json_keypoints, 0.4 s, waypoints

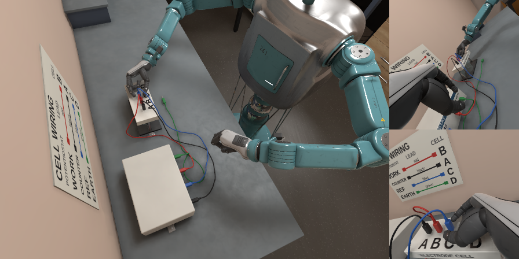R 655 -195 1008, 35 81 -46, 92 -39 2, 14, tips 15 26 123, 15 68 125, 7 42 68. L 547 185 1046, 15 -31 -94, -42 84 -34, 13, tips 15 -27 125, 15 -66 125, 7 -44 74. Base. Camera 832 374 1711, -33 -38 -87, -81 58 6
{"right": {"points": [612.6, -292.9, 1063.7, 639.4, -188.8, 1007.9, 670.3, -201.8, 1008.5], "thumb": [14.8, 26.4, 123.4], "index": [14.8, 67.7, 124.9], "middle": [6.6, 42.1, 67.7]}, "left": {"points": [528.1, 221.6, 1159.0, 539.7, 198.8, 1040.6, 553.5, 171.1, 1051.9], "thumb": [14.9, -27.1, 124.7], "index": [15.4, -66.3, 125.1], "middle": [6.6, -43.8, 74.2]}, "base": [0.0, 0.0, 0.000]}

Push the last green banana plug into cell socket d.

{"right": {"points": [612.0, -294.9, 1064.3, 639.3, -191.0, 1008.5, 669.3, -203.7, 1009.0], "thumb": [14.7, 27.7, 123.9], "index": [14.5, 66.9, 125.2], "middle": [6.6, 42.4, 72.3]}, "left": {"points": [527.9, 221.8, 1158.9, 539.6, 199.0, 1040.5, 553.3, 171.4, 1051.7], "thumb": [14.7, -27.2, 124.7], "index": [15.3, -66.1, 125.0], "middle": [6.5, -43.8, 74.4]}}
